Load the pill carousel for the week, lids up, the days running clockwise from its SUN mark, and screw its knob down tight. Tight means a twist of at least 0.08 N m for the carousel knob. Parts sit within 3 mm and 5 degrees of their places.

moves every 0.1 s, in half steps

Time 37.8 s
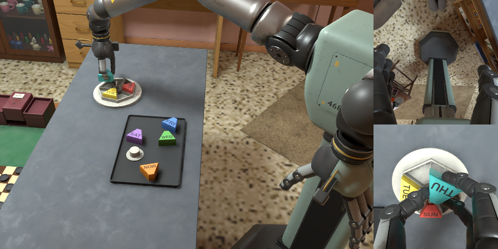C542 R430686531500600500497500600103t500482645i523518647m500603628r477518647e500583499 L564629342499600500430499571126t500576645i523426647m500426647r477426647e631549308

R504504501
R504508501501500498500
R504508501
R504508501
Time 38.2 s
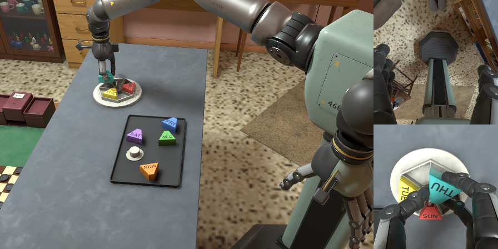C542 R430688531501600500497500600103t500482645i523518647m500603628r477518647e499585499 L564629342499600500430499571126t500576645i523426647m500426647r477426647e631549308

R504508501500502500500
R504508501
R504508499
R504508499
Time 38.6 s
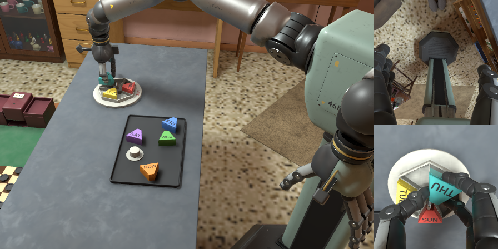C542 R430690531501600500497500600103t500482645i523518647m500603628r477518647e499587499 L564629342499600500430499571126t500576645i523426647m500426647r477426647e631549308

R504508499502500501500
R504508499
R504508499500500500500
R504508499
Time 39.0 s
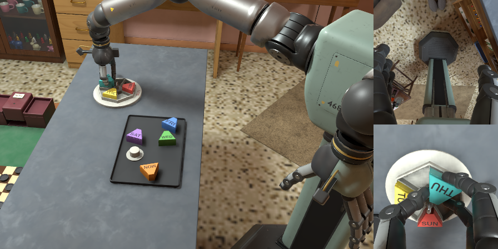C542 R430693531502600501497499600103t500482645i523518647m500603628r477518647e498588498 L564629342499600500430499571126t500576645i523426647m500426647r477426647e631549308

R504508501
R504508501
R504508499
R504508499
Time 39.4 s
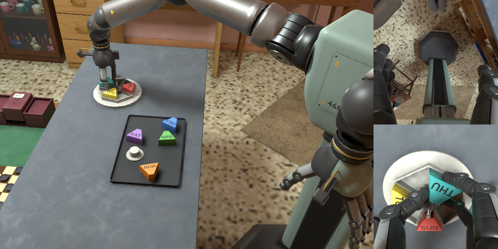C542 R430695531502600501497499600103t500482645i523518647m500603628r477517647e498590498 L564629342499600500430499571126t500576645i523426647m500426647r477426647e631549308

R504504499
R504500499
hold
hold
Rt500493500i500507500r500507500
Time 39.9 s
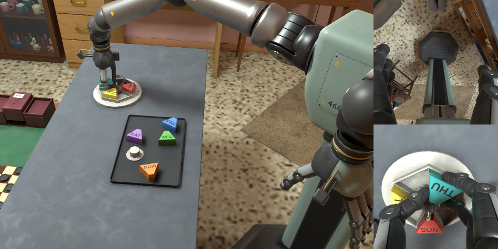C542 R430696531502600501498499600103t500482645i523518647m500603628r477517647e498591498 L564629342499600500430499571126t500576645i523426647m500426647r477426647e631549308

Rt500488500
Rt500487499i500507499r500507499
Rt500492500i500508500r500508500
Rt500499500i500504500r500504500
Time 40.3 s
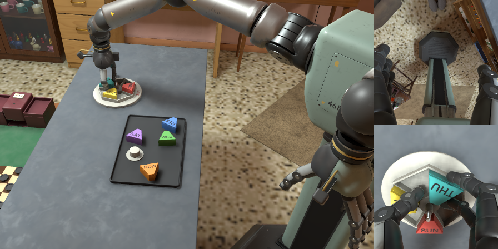C542 R430697531502600501497499600114t500471645i523525646m500603628r477525646e498591498 L564629342499600500430499571126t500576645i523426647m500426647r477426647e631549308

Rt500504501i500501501r500501501
Rt500504500i500499500
Rr500499500
Rt500502500i500499500
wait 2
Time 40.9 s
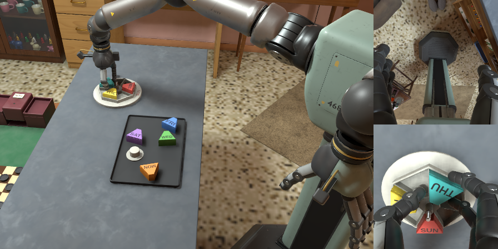C542 R430696531502600501497499600110t500475645i523526647m500603628r477526647e498591498 L564629342499600500430499571126t500576645i523426647m500426647r477426647e631549308

R504480499
R505464497
R510450486500502500500
R520444468500506500500
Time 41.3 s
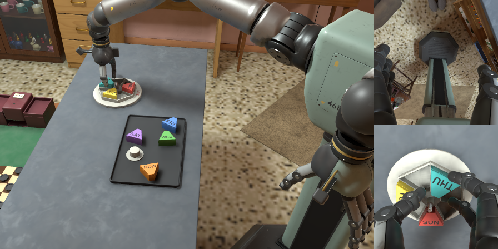C542 R430691530502600501498499600110t500476645i523526647m500603628r477526646e499586498 L564629342499600500430499571126t500576645i523426647m500426647r477426647e631549308

R530448440499512502500e526436510
R543460417500518500500e533438514
R549474404500520500500
R550488400500520500500
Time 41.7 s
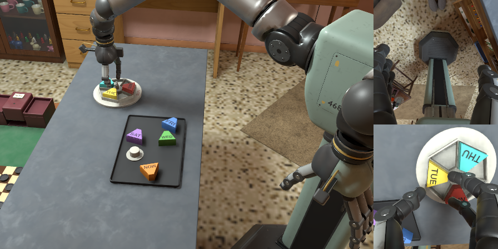C542 R438682513500600501510499599110t500476645i523526647m500603628r477526646e506572502 L564629342499600500430499571126t500576645i523426647m500426647r477426647e631549308

R550496400500522500500
R547496401498522499500
R546496399498520499500
R548496399498520499500
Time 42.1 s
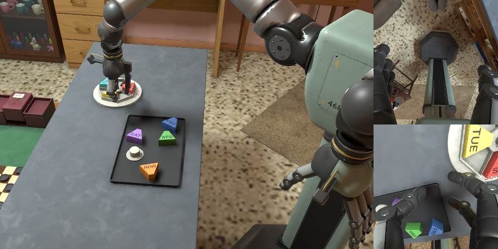C542 R447682491500600501526499597110t500476645i523526647m500603628r477526646e511566503 L564629342500600500430499571126t500576645i523426647m500426647r477426647e630549308

R548498399498520499500
R549498398498522499500
R547498401500522500500
R548498399500520500500
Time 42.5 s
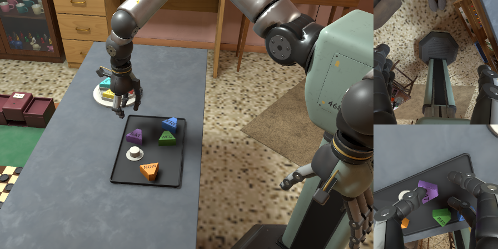C542 R457682470500600501541500591110t500476645i523526647m500603628r477526646e510567503 L564629342499600500430499571126t500576645i523426647m500426647r477426647e630549308

R551498398498520499500
R551500398498522499500
R549502398498522499500
R549506398498522499500
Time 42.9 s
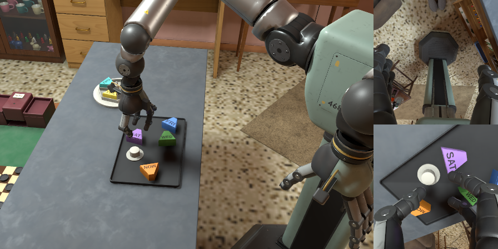C542 R467682447500600500555500583110t500476645i523526647m500603628r477526646e505570498 L564629342499600500430499571126t500576645i523426647m500426647r477426647e630549308

R546510407498520499500
R542514414500518500500
R536518427498514499500
R528520446498510499500
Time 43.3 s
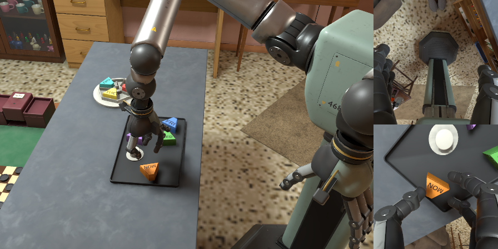C542 R475686429500600501566499575110t500476645i523526647m500603628r477526646e498570485 L564629342499600500430499571126t500576645i523426647m500426647r477426647e630549308

R518520468498506499500
R508514486498504499500
R506508495
R502500499
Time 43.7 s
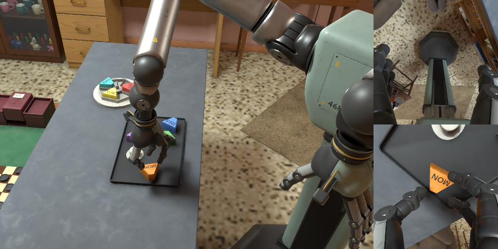C542 R478690424501600500568500573110t500476645i523526647m500603628r477526646e496571480 L564629342499600500430499571126t500576645i523426647m500426647r477426647e630549308

hold
hold
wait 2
R501498502
hold
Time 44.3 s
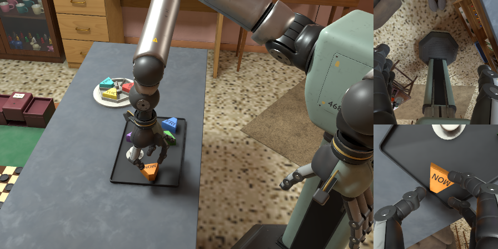C542 R477690424500600500568500573110t500476645i523526647m500603628r477526646e496571480 L564629342499600500430499571126t500576645i523426647m500426647r477426647e630549308

hold
hold
R502506499
R505516497500504500500
R505526497
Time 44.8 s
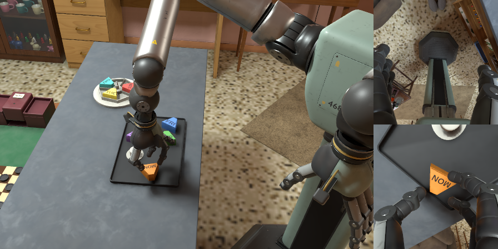C542 R478691424501600500569500572110t500476645i523526647m500603628r477526646e495572479 L564629342499600500430499571126t500576645i523426647m500426647r477426647e630549308

R502528499
R502526501
R504520501
R504510501
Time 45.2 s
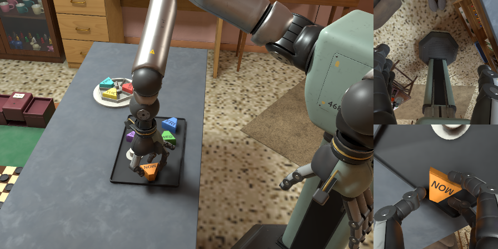C542 R478697424501600500570500572110t500476645i523526647m500603628r477526646e493574477 L564629342499600500430499571126t500576645i523426647m500426647r477426647e630549308

hold
hold
Rt500507500i500492500r500492500
hold
Ri500493500
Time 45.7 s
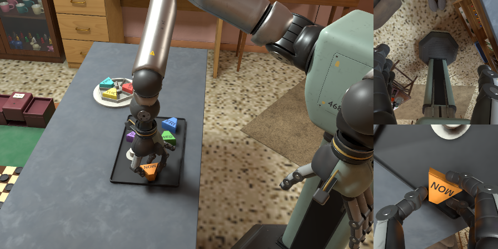C542 R478698424501600500570500572106t500479645i523521647m500603628r477521647e493574477 L564629342499600500430499571126t500576645i523426647m500426647r477426647e630549308

hold
Ri500498500r500497500
Rt500503499i500497500r500496500
Rt500504499i500496499r500495500
Rt500505498i500495499r500494499
Ri500495498
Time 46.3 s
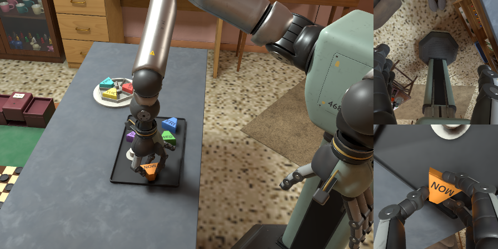C542 R478698424501600500570500572104t500481645i523518647m500603628r477517647e493574477 L564629342499600500430499571126t500576645i523426647m500426647r477426647e630549308

Rt500506498r500495498
hold
hold
R502482499
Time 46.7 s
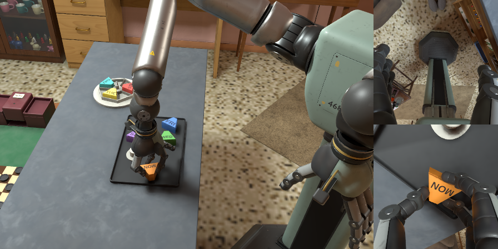C542 R478698424501600500570500572104t500482645i523517646m500603628r477517647e493574477 L564629342499600500430499571126t500576645i523426647m500426647r477426647e630549308

R502464501499502502500
R501446504499506502500
R500436515500512500500
R491436537502528501500
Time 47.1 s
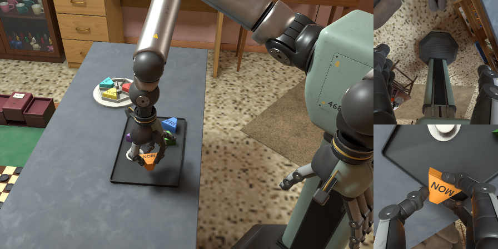C542 R477686426500600499575501566104t500482645i523517646m500603628r477517647e497570482 L564629342499600500430499571126t500576645i523426647m500426647r477426647e630549308

R482446561502548501500
R480462569501556498500
R479476571501558498500
R479486571500558500500
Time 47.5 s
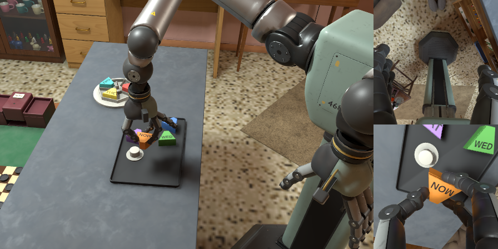C542 R472679441500600499595500530104t500482645i523517646m500603628r477517647e503573498 L564629342499600500430499571126t500576645i523426647m500426647r477426647e630549308

R479492571502560501500
R481496572502558501500
R481496572502558501500
R481498572502558501500
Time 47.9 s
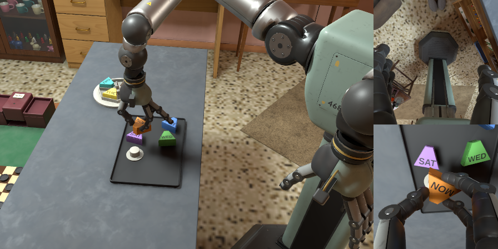C542 R467679456500600500599500486104t500482645i523517646m500603628r477517647e509579509 L564629342499600500430499571126t500576645i523426647m500426647r477426647e630549308

R479498573502558501500
R481498572500558500500
R481496572500558500500
R479496571502558501500
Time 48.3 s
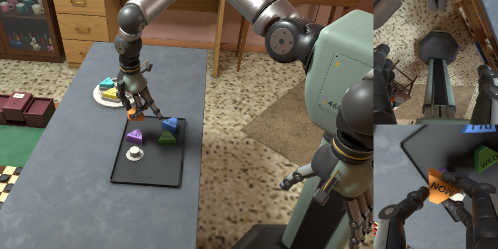C542 R462679471500600500584500446104t500482645i523517646m500603628r477517647e515576513 L564629342499600500430499571126t500576645i523426647m500426647r477426647e630549308

R480498569500558500500
R479498571499558502500
R481498572499558502500
R482498570500556500500
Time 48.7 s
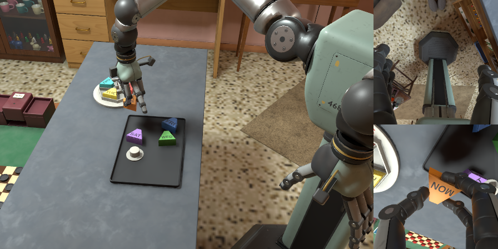C542 R457679487500600500552500415104t500482645i523517646m500603628r477517647e518574516 L564629342499600500430499571126t500576645i523426647m500426647r477426647e630549308

R482498570500558500500
R480498569502558501500
R479500571502558501500
R480504569500558500500
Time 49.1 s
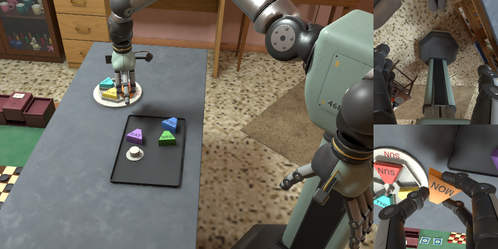C542 R452679502500600500512500401104t500482645i523517646m500603628r477517647e519576517 L564629342499600500430499571126t500576645i523426647m500426647r477426647e630549308

R481506572500558500500
R482508568500556500500
R485508560499550502500
R487510550501542502500
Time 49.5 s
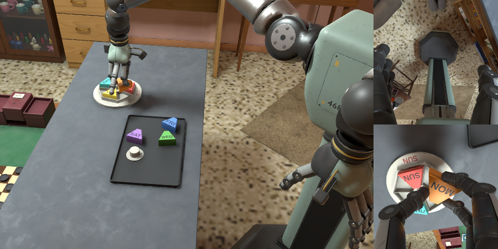C542 R448681516500600500472500404104t500482645i523517646m500603628r477517647e518580518 L564629342499600500430499571126t500576645i523426647m500426647r477426647e630549308

R491514539502532501500
R495516524500520500500
R499514510500508500500
R503508503
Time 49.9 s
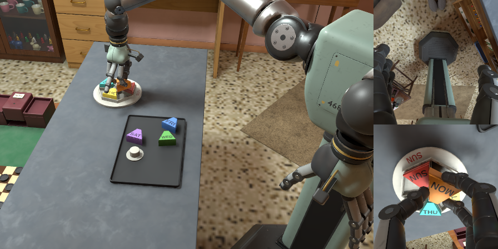C542 R447685520501600500460500408104t500482645i523517646m500603628r477517647e516583518 L564629342499600500430499571126t500576645i523426647m500426647r477426647e631549308

R504500501
hold
hold
hold
R502502499499502502500
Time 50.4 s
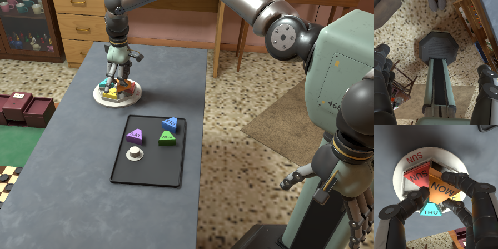C542 R447685520500600500460500408104t500482645i523517646m500603628r477517647e516583518 L564629342499600500430499571126t500576645i523426647m500426647r477426647e631549308

R501506498
R501508498499502502500
R503510497499500504500
R503510497
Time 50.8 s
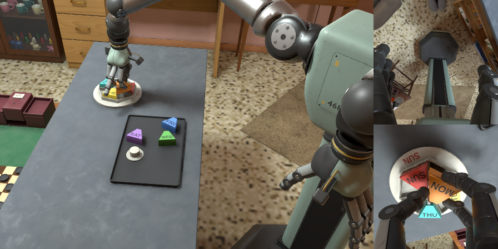C542 R446688520498600500459499409104t500482645i523517646m500603628r477517647e517584519 L564629342499600500430499571126t500576645i523426647m500426647r477426647e630549308

R504506499
R504508501
R502510501
R502510499
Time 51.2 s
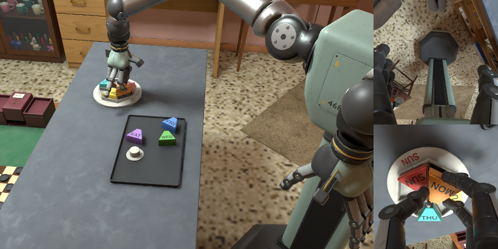C542 R446690520498600499459499409104t500482645i523517646m500603628r477517647e516585519 L564629342499600500430499571126t500576645i523426647m500426647r477426647e630549308

R504508499
R504508499
R504508501
R502506501
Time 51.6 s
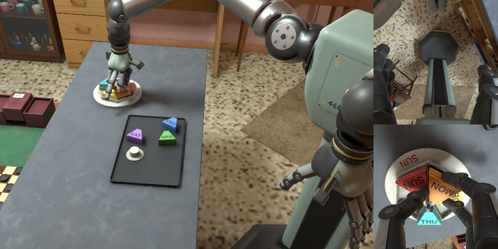C542 R446693520498600499459499409104t500482645i523517646m500603628r477517647e516586519 L564629342499600500430499571126t500576645i523426647m500426647r477426647e630549308

hold
hold
hold
Rt500490500i500508500r500508500
Rt500486499i500507499r500507499
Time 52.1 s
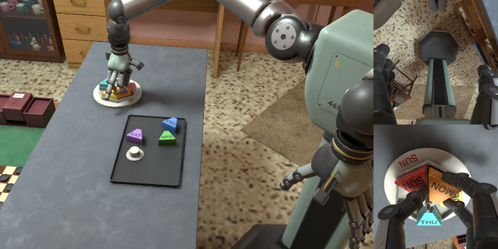C542 R446693520498600499459499409107t500479645i523520646m500603628r477520647e516586518 L564629342499600500430499571126t500576645i523426647m500426647r477426647e630549308

Rr500507499
Rt500494500i500507500r500507500
Rt500502501i500504501r500504501
Rt500505501i500502501r500502501
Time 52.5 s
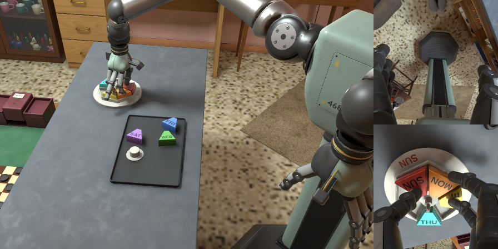C542 R446693520498600499459499409114t500471645i523527646m500603628r477527647e516586518 L564629342499600500430499571126t500576645i523426647m500426647r477426647e630549308

Rt500505500
Ri500499500r500499500
hold
hold
R504482499t500501500
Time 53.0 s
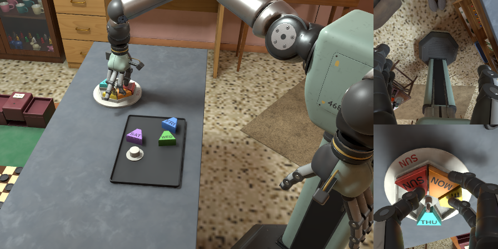C542 R446693520498600499459499409111t500475645i523526647m500603628r477526647e516586518 L564629342499600500430499571126t500576645i523426647m500426647r477426647e630549308

R507466498500498500500
R515456486502488501500
R526456468502476499500
R540464447501460498500
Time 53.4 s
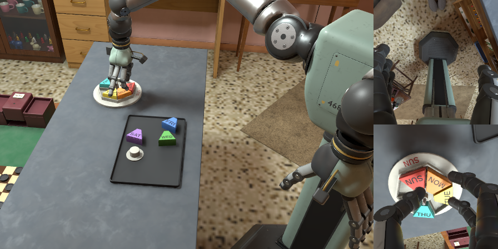C542 R450684515499600501471500404110t500475645i523526647m500603628r477526647e519581519 L564629342499600500430499571126t500576645i523426647m500426647r477426647e631549308

R551476432501446498500
R555486424500440500500
R556492423500440500500
R558496423501442498500
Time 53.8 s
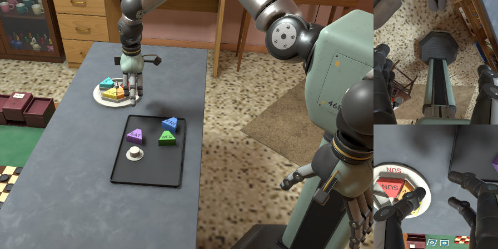C542 R461682499499600500515500401110t500475645i523526647m500603628r477526647e524573520 L564629342499600500430499571126t500576645i523426647m500426647r477426647e630549308

R557498425501442498500
R555498426501442498500
R557500425499440498500
R557504425498442499500
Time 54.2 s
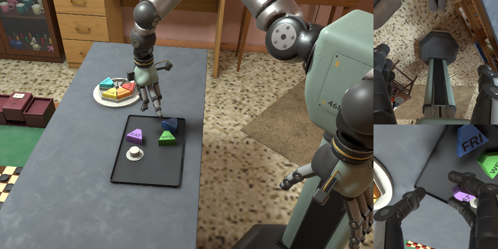C542 R473682482500600500556500417110t500475645i523526647m500603628r477526647e525570519 L564629342499600500430499571126t500576645i523426647m500426647r477426647e630549308

R555508424500442500500
R555512426500444500500
R551514434500448500500
R541516445500456500500
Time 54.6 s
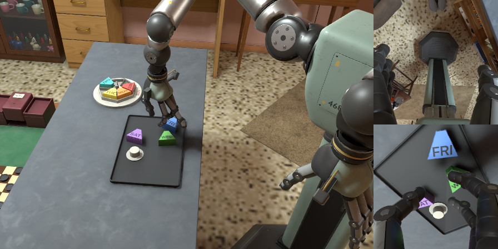C542 R484685467500600500585500447110t500475645i523526647m500603628r477526647e522572518 L564629342499600500430499571126t500576645i523426647m500426647r477426647e630549308

R531518457500468500500
R520518475498480499500
R514516487498490499500
R507508496500496500500
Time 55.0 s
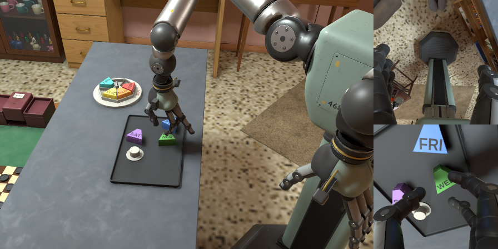C542 R487689462500600500591500458110t500475645i523526647m500603628r477526647e518576517 L564629342499600500430499571126t500576645i523426647m500426647r477426647e630549308

hold
hold
hold
R507508498500502500500
R509518496500506500500
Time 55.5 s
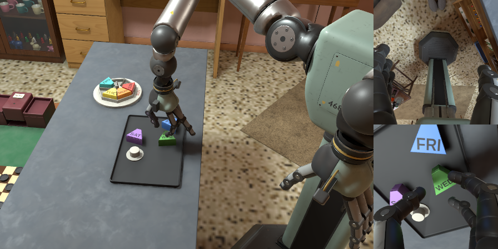C542 R488691462500600500591500458110t500475645i523526647m500603628r477526647e517577516 L564629342499600500430499571126t500576645i523426647m500426647r477426647e630549308

R509526496
R507530498
R506528500500502500500
R504522499
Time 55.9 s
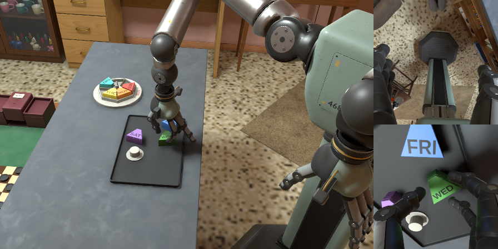C542 R489697461501600500590499456110t500475645i523526647m500603628r477526647e515581516 L564629342499600500430499571126t500576645i523426647m500426647r477426647e630549308

R504512499
hold
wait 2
Rt500507500i500491500r500492500
hold
